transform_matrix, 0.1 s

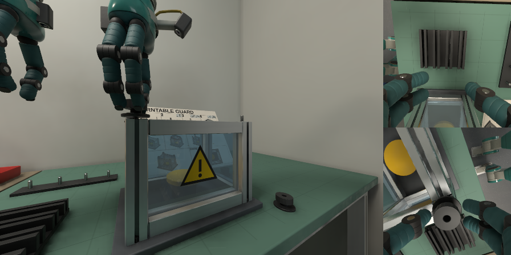R 394 -4 213, 1 0 -100, -98 19 -1, 38, tips 0 -28 146, 12 27 146, -12 27 146. L 448 172 236, 0 0 -100, 99 13 0, 43, tips 0 31 145, 12 -30 146, -12 -30 146. Base. Head -17 0. Camera 187 -27 174, 96 -30 0, -30 -96 0
right matrix: -0.193 -0.981 0.006 0.394 -0.981 0.193 -0.005 -0.004 0.004 -0.007 -1.000 0.213; gripper: 0.038; thumb: 0.000 -0.028 0.146; index: 0.012 0.027 0.146; middle: -0.012 0.027 0.146
left matrix: -0.134 0.991 -0.003 0.448 0.991 0.134 -0.003 0.172 -0.002 -0.004 -1.000 0.236; gripper: 0.043; thumb: 0.000 0.031 0.145; index: 0.012 -0.030 0.146; middle: -0.012 -0.030 0.146
base: 0.000 0.000 0.000
head: -0.300 0.000

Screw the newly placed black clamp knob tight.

right matrix: 0.256 -0.967 0.008 0.395 -0.967 -0.256 -0.001 -0.004 0.003 -0.007 -1.000 0.213; gripper: 0.039; middle: -0.012 0.028 0.146
left matrix: -0.134 0.991 -0.003 0.448 0.991 0.134 -0.003 0.172 -0.002 -0.003 -1.000 0.237; gripper: 0.044; index: 0.012 -0.029 0.146; middle: -0.012 -0.029 0.146
head: -0.297 0.000
